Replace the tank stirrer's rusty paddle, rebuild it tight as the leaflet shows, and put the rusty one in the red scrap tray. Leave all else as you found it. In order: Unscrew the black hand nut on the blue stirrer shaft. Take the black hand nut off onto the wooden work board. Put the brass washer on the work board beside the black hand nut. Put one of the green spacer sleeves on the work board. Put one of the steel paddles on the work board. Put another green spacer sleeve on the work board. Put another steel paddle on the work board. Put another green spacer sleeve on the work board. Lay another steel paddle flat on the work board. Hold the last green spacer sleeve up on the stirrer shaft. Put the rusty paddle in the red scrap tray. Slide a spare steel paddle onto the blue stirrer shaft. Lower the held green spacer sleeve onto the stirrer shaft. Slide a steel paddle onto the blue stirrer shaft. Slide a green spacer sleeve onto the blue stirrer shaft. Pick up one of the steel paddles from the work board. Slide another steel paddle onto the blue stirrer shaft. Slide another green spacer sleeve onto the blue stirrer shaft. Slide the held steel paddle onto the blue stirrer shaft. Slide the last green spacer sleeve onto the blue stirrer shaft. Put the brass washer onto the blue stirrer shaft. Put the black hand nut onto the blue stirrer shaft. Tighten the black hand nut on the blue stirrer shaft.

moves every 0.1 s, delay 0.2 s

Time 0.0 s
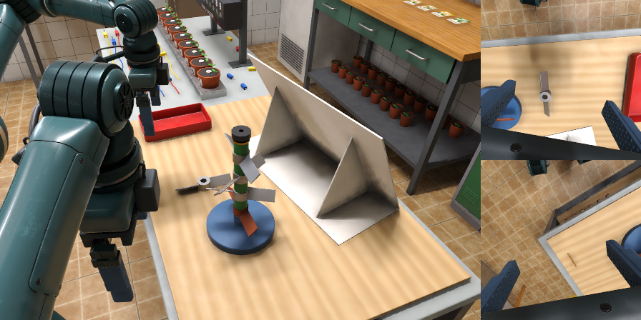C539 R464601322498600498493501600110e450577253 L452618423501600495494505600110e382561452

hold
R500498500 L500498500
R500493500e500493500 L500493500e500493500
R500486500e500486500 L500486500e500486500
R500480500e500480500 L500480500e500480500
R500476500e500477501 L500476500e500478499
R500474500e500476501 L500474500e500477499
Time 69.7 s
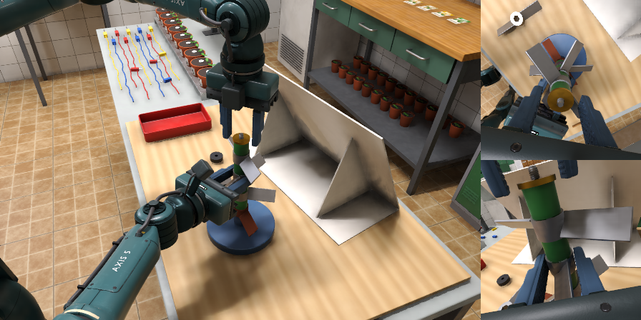C539 R504624386561516578579500438033e448596274 L500606383495600502591505458046e435543424

hold
hold
L500500500500500500464
hold
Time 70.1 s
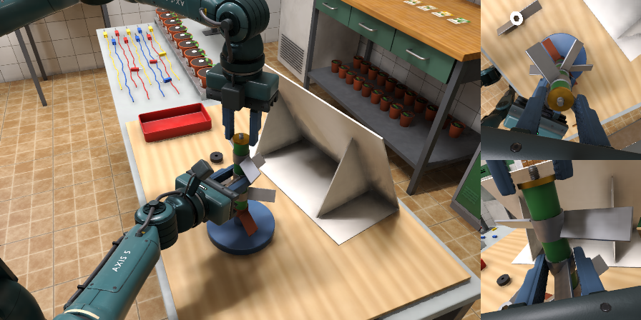C539 R504624386561516578579500438033e448596274 L500606383495600502591505458036e435543424

hold
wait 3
L500499500
L500497500
L500495499
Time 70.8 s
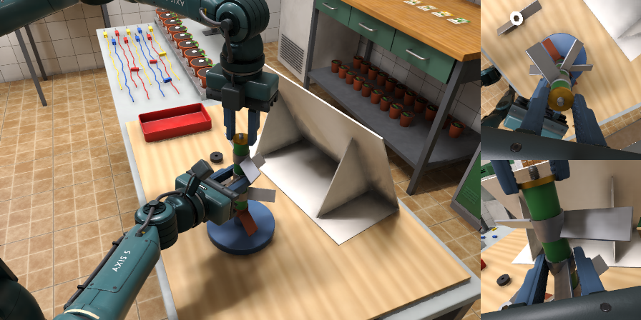C539 R504624386561516578579500438033e448596274 L500606383495600502591505458031e435543424

L500493499
L500492499
R500501500500500500515 L499490500
L497488504
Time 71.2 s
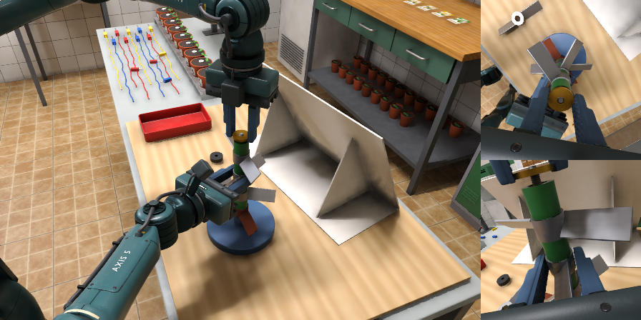C539 R504624386561516578579500438033e448596274 L500603383495600502591505458031e435542423

L495486511500498500500
L490491527500494500500
L485498541500491500500
L481505549500490500500
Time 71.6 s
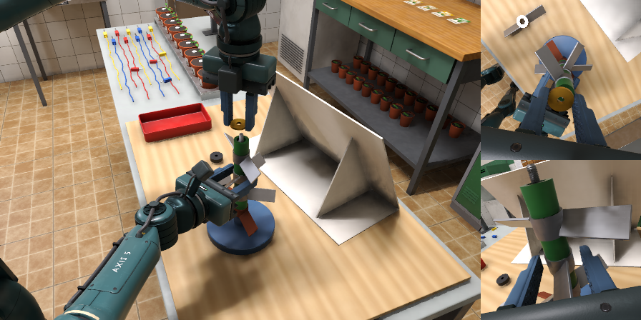C539 R504624386561516578579501438048e447596274 L497598390495600502593505463031e431540427

R499499500 L480507549500489500500
R496499495 L480508547500489500500
R492498489 L480509545500490501500
R486498482 L482516543500491501500e475507522
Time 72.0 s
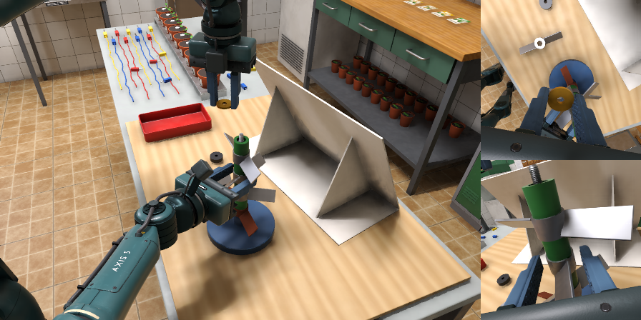C539 R503624385561516578579500439048e448596273 L490601408496600500597504476031e420542441

R483496478 L484524542500491500500
R483489480497500502500 L487530538500491500500
R487480485494500504500 L489535535501492500500
R494473493492500507500 L489538533501493500500
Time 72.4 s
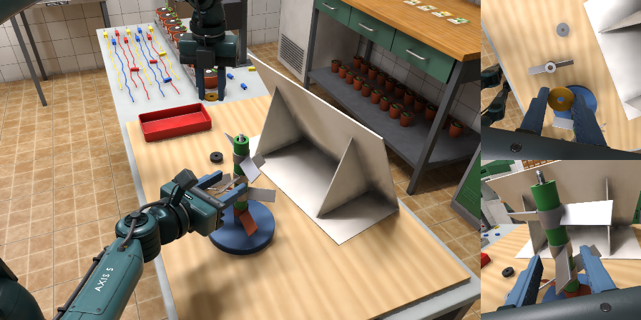C539 R496620377560519577579500438048e448594264 L483612428495600500599505491031e410546450

R501471500490500508503 L489538532500493500500
R504467504489500509500 L490538532500493500500
R505469505489500509495 L491538532500493500500
R508474509489500508500 L491538532500493500500
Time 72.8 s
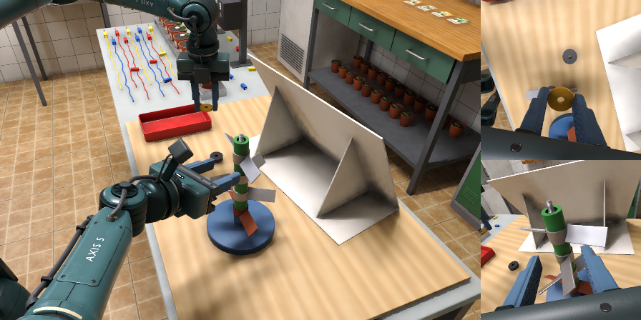C539 R496610376558534574579501438051e455571264 L479626440495600499600505499031e405553454

R512482515491500507494 L491538531500493500500
R515495520495500505500 L493540529500493499500e500512501
R516508522 L495544525501494499500
R512512517499500501500 L497547516501496500500
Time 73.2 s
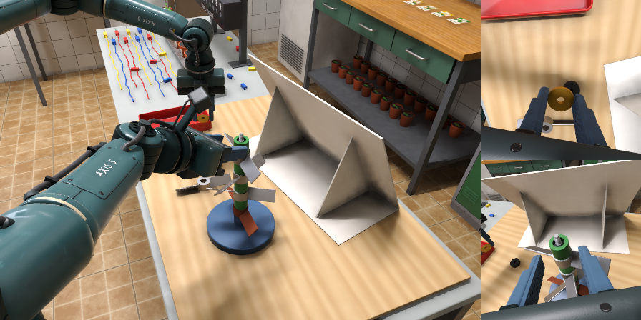C539 R501603383554548569579501438044e455552274 L475645454495600498599505511031e403559455

R507508510 L497548507
R503503504 L498537501
R501502501 L499524500
L500512500
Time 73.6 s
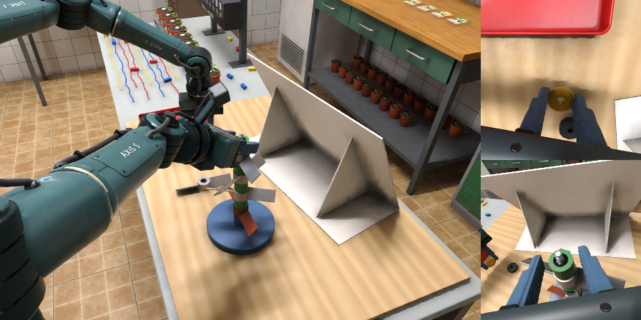C539 R504606387553549569579501438044e455553281 L474661457495600499599506513031e408566453

L500507500
L501504500
L500503501
hold
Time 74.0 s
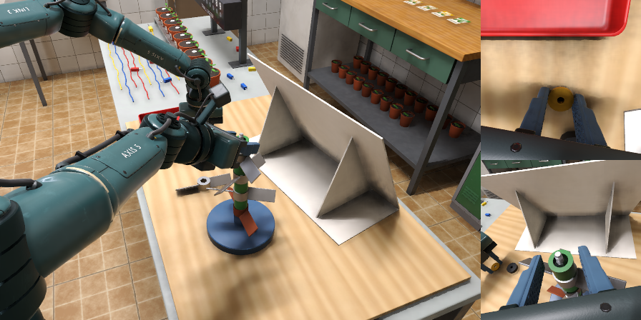C539 R504606387554549569579501438044e455553281 L474665457495600499599505513031e409568452

hold
L500500500
hold
R500500500500500500494
hold
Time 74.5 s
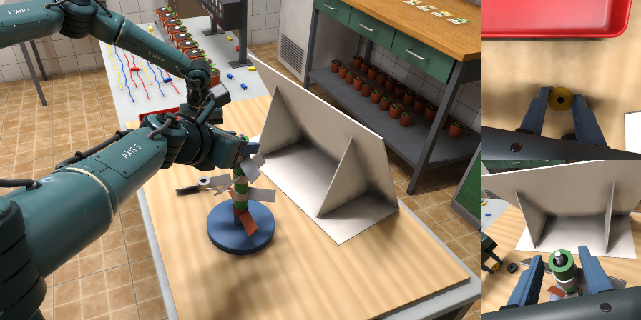C539 R504606387554549569579501438044e455554281 L474666458495600499599505513031e409569452

R500500499500500500495 L500500500500500500515
L500500500500500500507
hold
hold
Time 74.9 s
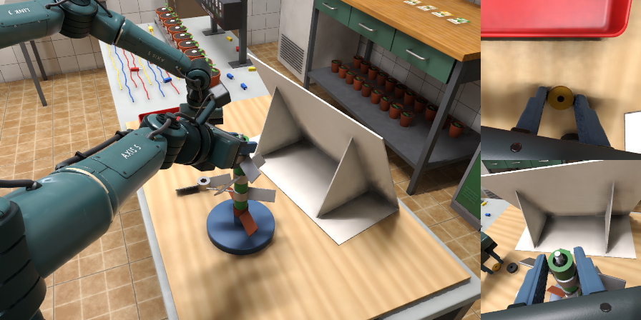C539 R504606387554549569579501438033e455554281 L474666458495600499599505513042e409569452

R500500500500500500467 L500500500500500500506
hold
hold
hold
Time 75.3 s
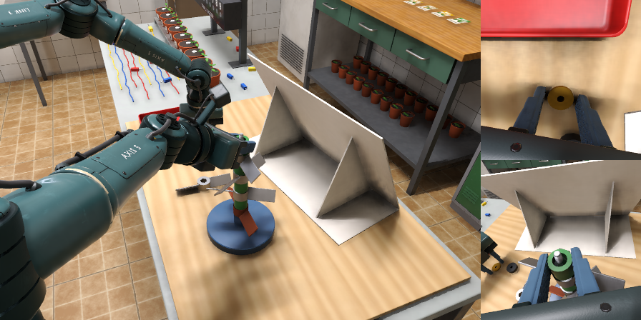C539 R504606387554549569579501438026e455554281 L474666458495600499599505513044e409569452

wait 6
R500498500 L499496500
R500495500 L499491501
R500491500 L499484500499501499500
R499487500 L498480498498503499500
R499482500 L495476496497509498500
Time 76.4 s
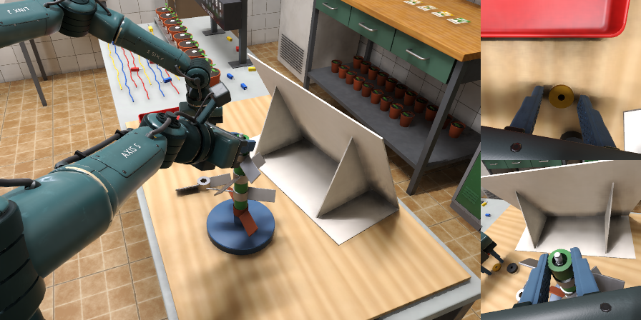C539 R504605387554549569579501438026e454552281 L474663458495600499599505513044e407567453

R499479501 L494473494495515497500
R500479501 L493470492494518497500
R500480499 L493469491494519496504
R502484491500501500500 L494471490494519495500
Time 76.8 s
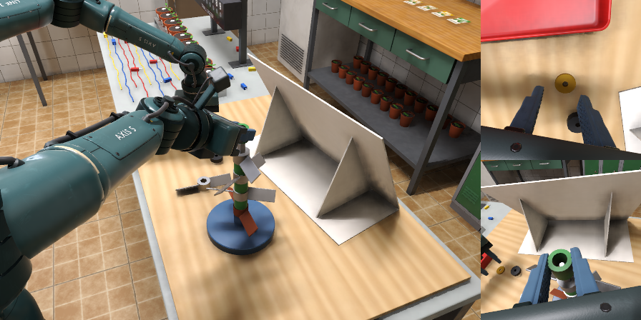C539 R504597387554549569579501438026e453545281 L472653455498600494600502498044e400563457

R505489482500504500500 L494472489494518495497
R509496467500507500500 L495473489494518495500
R511502455500509500500 L496474490495518495500
R514506447500511500500 L498474489495518494500
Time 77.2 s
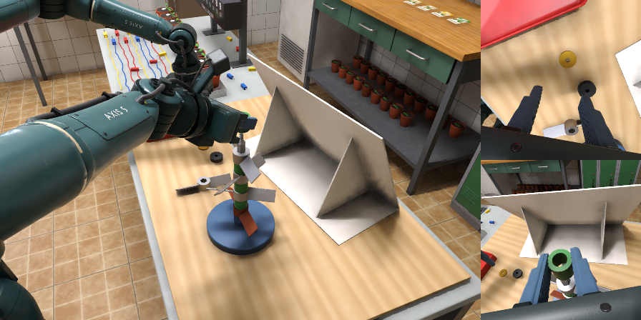C539 R506592379557549566575501434026e453541275 L468639450503599485594492468045e391561460

R515509450500511500500 L500474487495518493500
R515519458500511500500 L502475486495518493500
R513531468500512500500 L503476486495518493500
R510542481500511500500 L504478484496518492500
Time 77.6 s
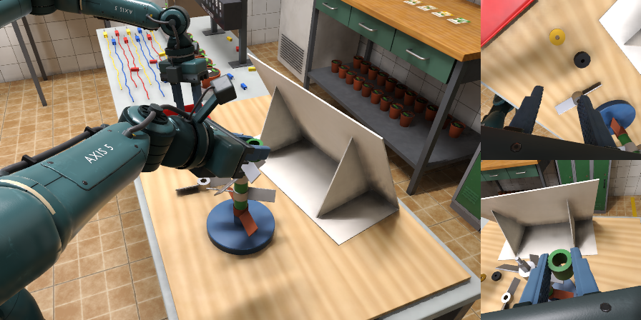C539 R511594360566548558566501425026e453545260 L468629445507597478583482448045e387560461

R507547493500509500500 L505478484496517492500
R505551500500508500500 L505480484496517491500
R505552501500508500500 L506481484496518491500e500495499
R505552501500508500500 L507483483497517491500
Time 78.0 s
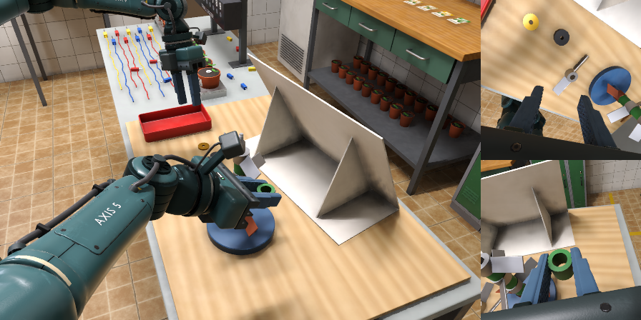C539 R515612353573549548554501416026e455559262 L469619439511595470565470430045e386559461

R504552500500508500500 L508484483497517490504
R504552500500506500500 L507486482497517489500
R504552500500504500500 L507486482497517489497
R503551500 L508487482497516489500
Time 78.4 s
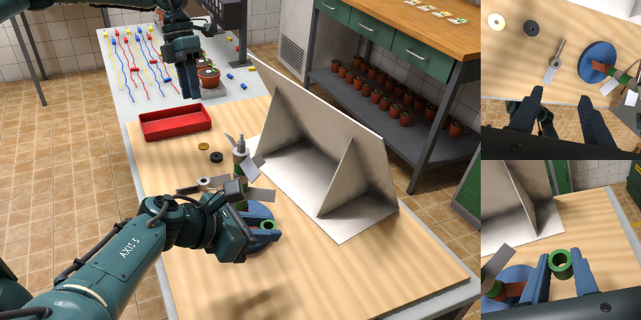C539 R516634353578549539544501410026e454576269 L471612432516591462540459418049e386558461

R501548500 L509489482497516489500
R499537500 L510490483497516488500
R499523499 L511490484498515488500
R500512499 L511491483498515488500
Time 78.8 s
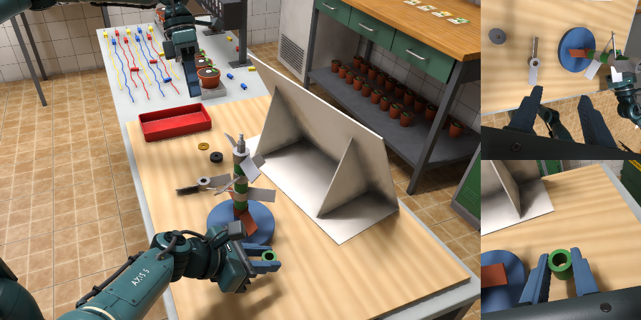C539 R518655353579549537542501409026e450589274 L474607424520587454512451414046e389558460

R501506500 L511493482498515487500
R500504501 L512495482498515487500
R501502500 L511497482499515487500
R500501500 L513498482499514486500
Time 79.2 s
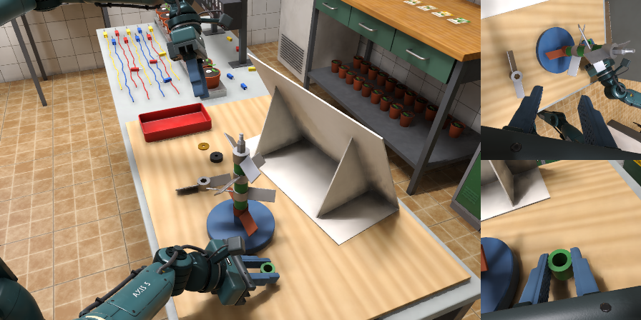C539 R518660353579549537542501409026e449592275 L478603417525581447484449415046e392558459

L513500482498514486504e509500496
Re501498502 L512501483498514486500
R501500500 L511501485499513485500
L510501485499513485497
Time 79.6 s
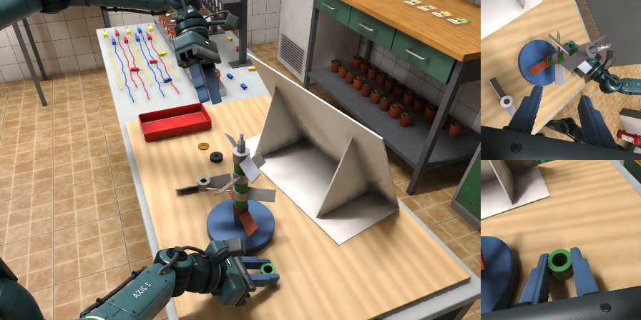C539 R517660353579549537542501409026e449592275 L483603410528574439457453423050e397558458

L509503485499513485500
L510502484499512484500
L509504485500512484500
L508504486500512484500
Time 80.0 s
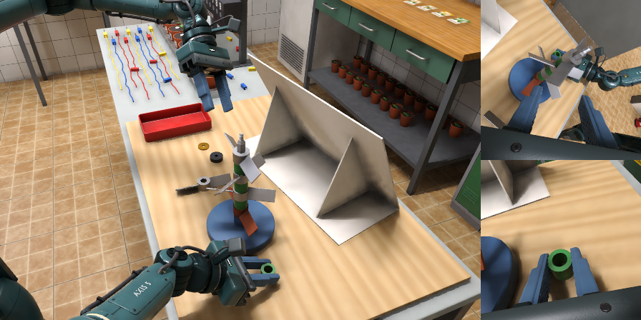C539 R518660353579549537542501409026e449592276 L488604403532566432432467435047e400560457

L508504487500512484500
L508505488500511484500
L508505488500511484500
L507505487500511483500
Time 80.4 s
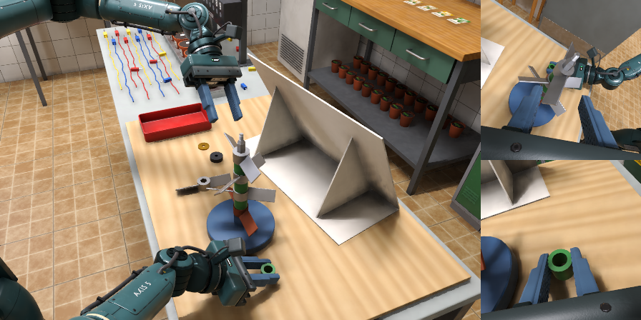C539 R518660353579549537542501409026e449592276 L491606398534559427417482447047e403564455

L507507485499510484500
L509513476499506489500
L511518468
L510516470500501499500
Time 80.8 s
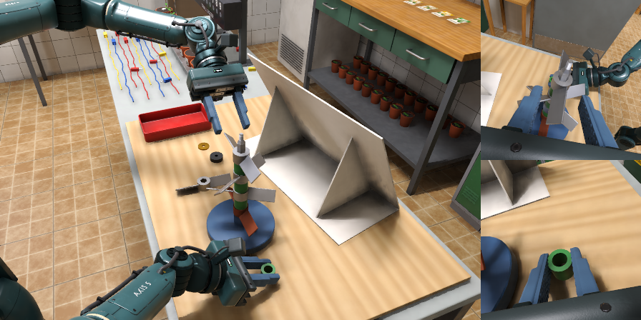C539 R518660353579549537542501409026e449592276 L495609392535551422408502460047e407568453

L507511481
L503505492
hold
hold
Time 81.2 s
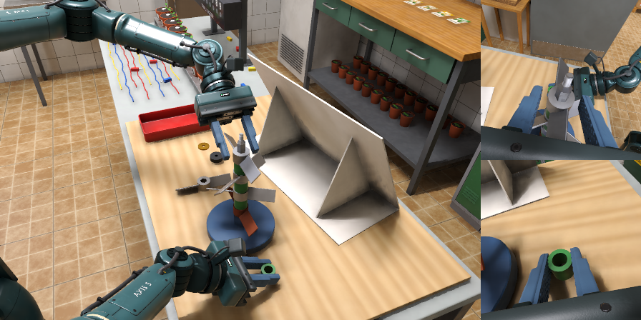C539 R518660353579549537542501409026e449592276 L499615381535550421408504461047e412571450

hold
R500500500500500500518 L500500500500500500495
L500500501
L501500501
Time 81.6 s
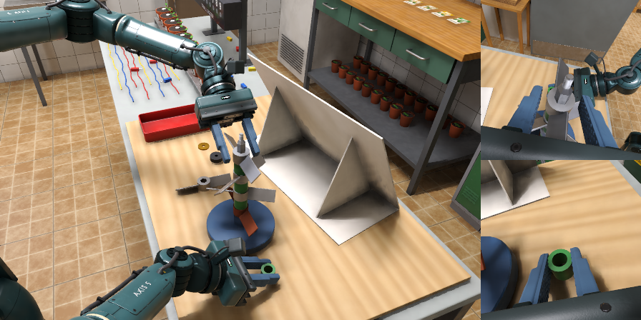C539 R518660353579549537542501409032e449592276 L499615381536550421408504461042e412571450

hold
hold
hold
L500500500501500500496
hold
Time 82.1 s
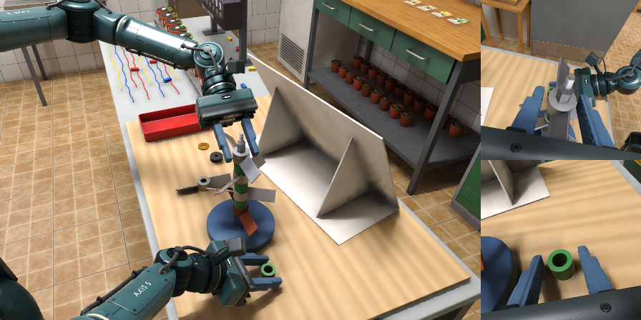C539 R518660353579549537542501409044e449592276 L499615381536550421408504461042e412571450

L500500500500500500460
hold
hold
hold
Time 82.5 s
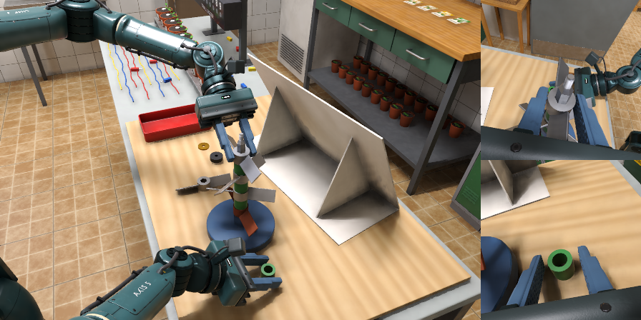C539 R518660353579549537542501409044e449592276 L499615381535550421408504461033e412571450

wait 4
R495493497 L501499500
R489484494 L501497500
R484475492 L501494500
R480469493500498499500 L501490501
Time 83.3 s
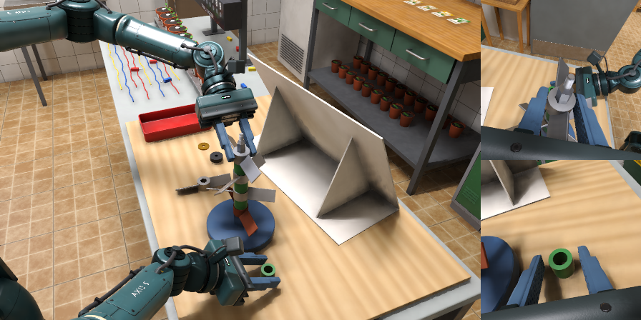C539 R515657352579549537542501409044e450590273 L499615381535551421408504461033e412571450

R477464498500495500500 L501487501
R476460502500492500500 L502484502
R478458507500489500500 L501483502
R479458509500487500500 L501482502
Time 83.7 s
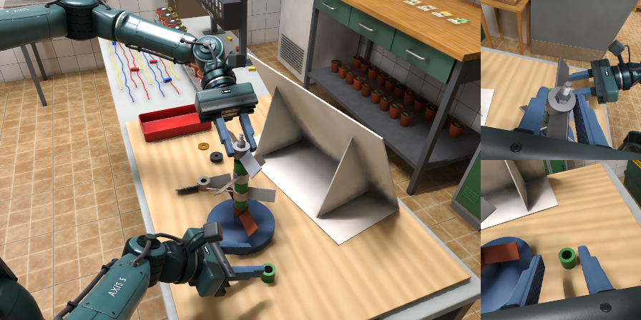C539 R506643351577549542548501412044e453580264 L499611382535551421408504462033e412569450

R480458510500487500500 L502482503
R480460513500487500500e503465493 L502482503
R484462519500487500500 L502483503e498492502
R488465527500487500500 L500484501
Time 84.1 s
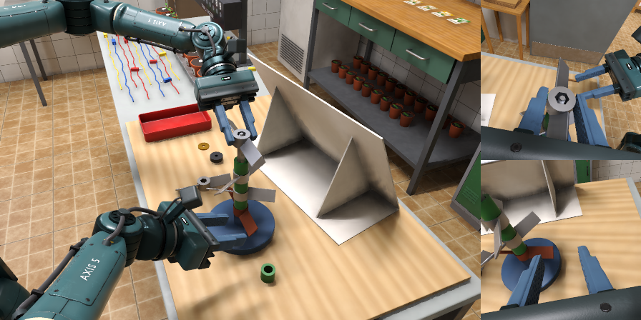C539 R497623356566548557565501424044e454567258 L499603382535550421408504461033e412567451

R493469533500488500500 L500485500
R496475535500489500500 L500488500
R498482529500492500500
R499489519500495500500 L500497500
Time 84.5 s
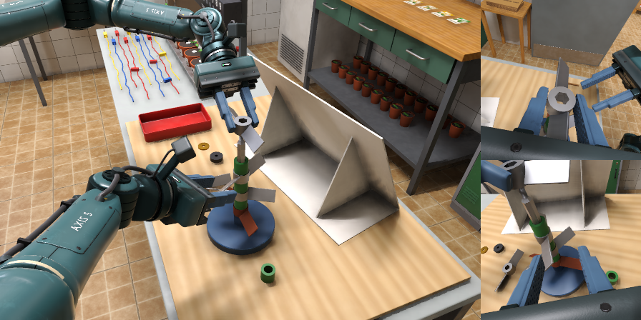C539 R494612369557548566576501435044e455555264 L499598382536550421408504461033e411564451

R500495509
R500498502500499500500 L500499499
R500500500
hold
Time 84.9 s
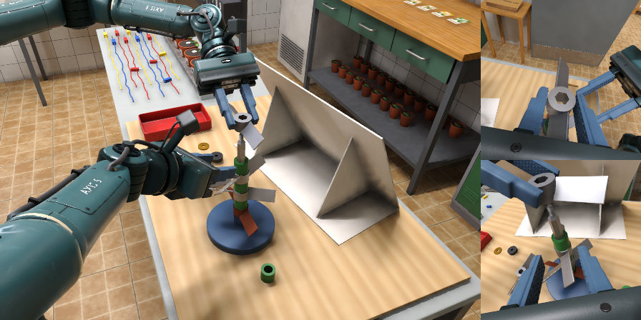C539 R494609374554549569579501438044e455552268 L499597382536550421408504461033e411564451

hold
Le499506500
Le498514500
Le499519499
Le499520498
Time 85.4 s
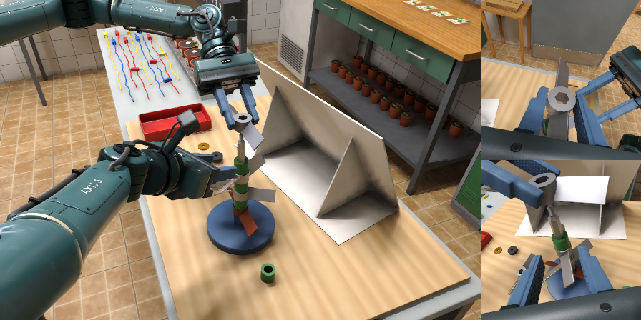C539 R494609374554549569579501438044e455552268 L499597382536550421408504461033e411566451

Le500520497
Le500520496
Le501520495
Le501520494
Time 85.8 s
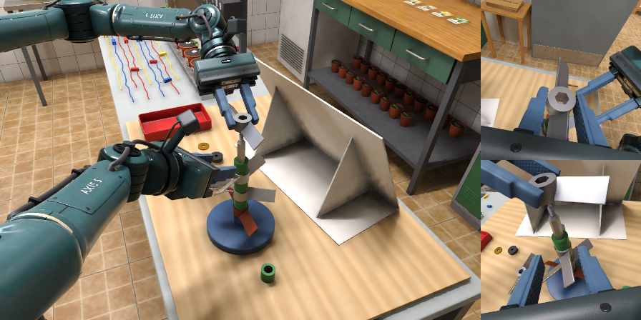C539 R494609374554549569579501438044e455552268 L499597382535550421408504461033e411575450

Le501521493
Le502521492
Le503522491
Le503522489
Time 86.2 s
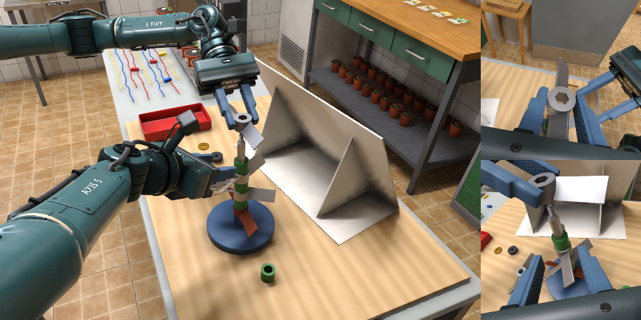C539 R494609374554549569579501438044e455552268 L499597382536550421408504461033e412583447

Le504522487
L499498502500498500500e500517491
L496495507500496500500
L492493516500492500500
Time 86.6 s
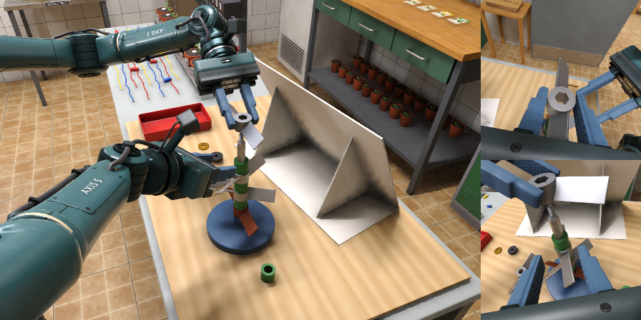C539 R494609374554549569579501438044e455552268 L499597382536550421408504461033e413592442

L488496526500487500500
L484499533500484500500
L483500534499483500500
L482500533499483500500
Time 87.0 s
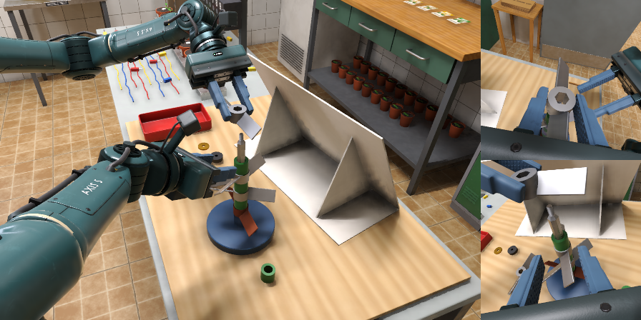C539 R494609374554549569579501438044e455552268 L496596390547551428415504448033e402591450

L481501533500483500500
L480504532500483500500
L479509530500482500500
R501501501 L478514525500483500500
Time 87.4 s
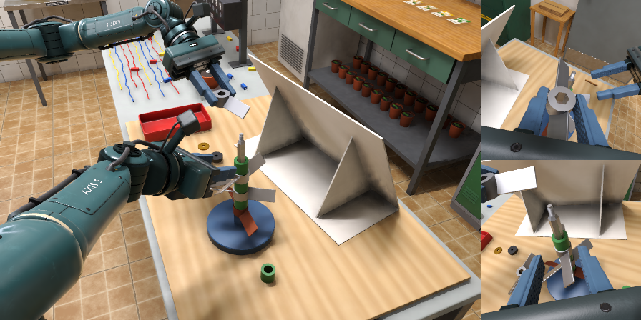C539 R494609374554549569579501438044e455552268 L489596404564550442431504428033e382582459

R503503504 L478519519500484500500
R505505507 L478524517500485500500
R509507511 L477527522501483500500
R512509514 L476527526501482500500
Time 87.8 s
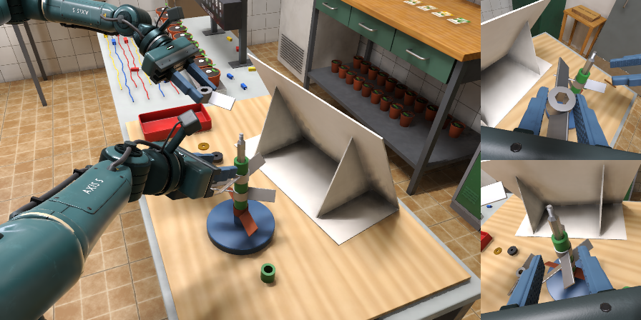C539 R495610375554549569579501438044e455553270 L480603414576550458450503414033e369553462

R512511516 L475527524500482500500
R512512516 L476528520500482500500e512471492
R512512516 L479530515500482500500
R511511515 L481532512500483500500
